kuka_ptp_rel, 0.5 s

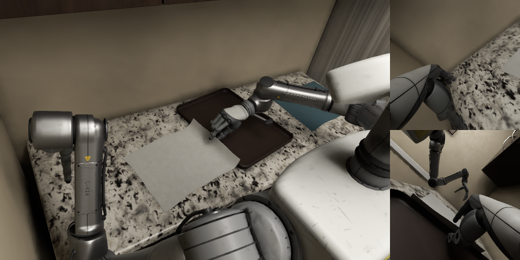R joints 42 58 -49 99 141 -51 -88, 560 -134 36, 5 60 -80, -12 79 60, 17, tips 15 27 134, 16 74 136, 7 47 80, -11 43 71. L joints 24 26 9 129 27 -115 15, 561 374 141, 0 0 -100, -100 0 0, 104, tips 9 10 133, 25 -112 135, 6 -113 135, -11 -113 131. Torso joints 790. Camera -47 414 766, 61 -45 -66, -51 -85 11

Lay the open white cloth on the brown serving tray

R: PTP_REL {A1 12.13, A2 3.40, A3 -13.66, A4 10.29, A5 -13.40, A6 11.05, A7 16.20}
R: GRIP(11.9)
R: SET_thumb({thumb_x -0.3, thumb_y 4.2, thumb_z -1.0})
R: SET_index({index_x 0.3, index_y -3.0, index_z -1.0})
L: PTP_REL {A1 -0.03, A2 -0.01, A3 0.00, A4 -0.03, A5 0.00, A6 0.06, A7 -0.03}
